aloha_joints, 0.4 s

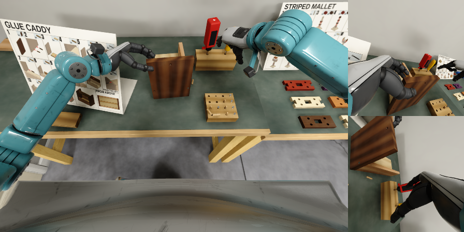R joints 60 47 -56 111 37 -62 7, 576 -197 999, 41 -22 -89, 71 69 16, 59, tips 15 -5 124, 16 95 126, 6 44 75. L joints 31 34 -29 108 61 -45 58, 524 79 1003, 0 -89 -45, -100 -2 4, 43, tips 15 -18 124, 21 -76 125, 4 -76 125. Torso joints 329. Base. Head 0 62. Camera 125 0 1365, 47 0 -88, 0 -100 0
[0.544, 0.600, -0.506, 1.886, 1.063, -0.782, 1.008, 0.45, 0.015, -0.018, 0.124, 0.021, -0.076, 0.125, 0.004, -0.076, 0.125, 1.043, 0.812, -0.974, 1.931, 0.641, -1.074, 0.131, 0.61, 0.015, -0.005, 0.124, 0.016, 0.095, 0.126, 0.006, 0.044, 0.075, 0.329, 0.000, 0.000, 0.000, -0.001, 1.081]

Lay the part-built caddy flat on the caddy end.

[0.540, 0.561, -0.527, 1.874, 1.012, -0.774, 1.022, 0.45, 0.015, -0.018, 0.124, 0.021, -0.076, 0.125, 0.004, -0.076, 0.125, 0.950, 0.935, -1.016, 2.034, 0.646, -0.908, -0.010, 0.45, 0.016, 0.010, 0.125, 0.016, 0.087, 0.126, 0.007, 0.044, 0.075, 0.329, 0.000, 0.000, 0.000, -0.002, 1.080]
